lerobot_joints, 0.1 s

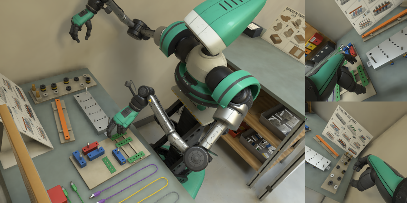R joints 29 67 17 109 73 -98 7, 448 -428 1123, 1 1 -100, 99 10 1, 30, tips 15 24 124, 24 69 125, 6 69 125, -10 40 66, -21 39 59. L joints 56 22 -68 119 19 -107 80, 432 -2 909, 1 0 -100, -99 -16 -1, 86, tips 15 4 124, 23 -97 125, 6 -98 125, -10 -40 66, -21 -39 60. Torso joints 259. Base. Camera 800 638 1801, -46 -57 -68, -85 50 16
{"right_j1.pos": 28.9, "right_j2.pos": 66.8, "right_j3.pos": 17.2, "right_j4.pos": 109.4, "right_j5.pos": 73.1, "right_j6.pos": -97.7, "right_j7.pos": 7.4, "right_grip.pos": 31, "right_thumb_x.pos": 14.8, "right_thumb_y.pos": 24.0, "right_thumb_z.pos": 124.0, "right_index_x.pos": 23.6, "right_index_y.pos": 68.8, "right_index_z.pos": 125.4, "right_middle_x.pos": 6.0, "right_middle_y.pos": 68.8, "right_middle_z.pos": 125.3, "right_ring_x.pos": -10.1, "right_ring_y.pos": 40.4, "right_ring_z.pos": 66.3, "right_little_x.pos": -21.1, "right_little_y.pos": 39.5, "right_little_z.pos": 59.4, "left_j1.pos": 56.2, "left_j2.pos": 22.1, "left_j3.pos": -67.8, "left_j4.pos": 118.6, "left_j5.pos": 19.0, "left_j6.pos": -107.0, "left_j7.pos": 79.5, "left_grip.pos": 90, "left_thumb_x.pos": 14.9, "left_thumb_y.pos": 3.7, "left_thumb_z.pos": 124.5, "left_index_x.pos": 23.2, "left_index_y.pos": -97.2, "left_index_z.pos": 125.4, "left_middle_x.pos": 6.0, "left_middle_y.pos": -97.9, "left_middle_z.pos": 125.3, "left_ring_x.pos": -9.7, "left_ring_y.pos": -40.5, "left_ring_z.pos": 66.3, "left_little_x.pos": -21.4, "left_little_y.pos": -39.3, "left_little_z.pos": 59.6, "t1.pos": 259.0, "forward.pos": 0.0, "left.pos": 0.0, "turn_left.pos": 0.0}

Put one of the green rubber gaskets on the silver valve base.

{"right_j1.pos": 28.9, "right_j2.pos": 66.7, "right_j3.pos": 17.3, "right_j4.pos": 109.4, "right_j5.pos": 73.0, "right_j6.pos": -97.7, "right_j7.pos": 7.4, "right_grip.pos": 31, "right_thumb_x.pos": 15.1, "right_thumb_y.pos": 23.6, "right_thumb_z.pos": 124.4, "right_index_x.pos": 23.8, "right_index_y.pos": 69.0, "right_index_z.pos": 124.6, "right_middle_x.pos": 6.0, "right_middle_y.pos": 68.9, "right_middle_z.pos": 125.4, "right_ring_x.pos": -10.2, "right_ring_y.pos": 40.8, "right_ring_z.pos": 66.4, "right_little_x.pos": -21.5, "right_little_y.pos": 39.5, "right_little_z.pos": 59.3, "left_j1.pos": 55.8, "left_j2.pos": 22.2, "left_j3.pos": -68.2, "left_j4.pos": 118.3, "left_j5.pos": 18.6, "left_j6.pos": -106.5, "left_j7.pos": 79.6, "left_grip.pos": 90, "left_thumb_x.pos": 15.0, "left_thumb_y.pos": 3.9, "left_thumb_z.pos": 124.4, "left_index_x.pos": 23.1, "left_index_y.pos": -97.4, "left_index_z.pos": 125.3, "left_middle_x.pos": 6.0, "left_middle_y.pos": -97.7, "left_middle_z.pos": 125.3, "left_ring_x.pos": -9.8, "left_ring_y.pos": -40.7, "left_ring_z.pos": 66.4, "left_little_x.pos": -21.6, "left_little_y.pos": -39.5, "left_little_z.pos": 59.7, "t1.pos": 259.0, "forward.pos": 0.1, "left.pos": 0.1, "turn_left.pos": 0.0}
